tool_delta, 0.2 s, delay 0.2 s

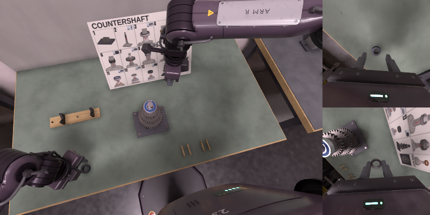R 59 534 319, 0 100 0, 9 0 100, 32. L -280 662 -5, 1 100 0, 47 0 88, 57. Base. Camera 1577, 4 94 35, 100 -5 0

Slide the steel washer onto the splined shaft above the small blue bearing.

R523452458501500500468 L500500500 B500500500
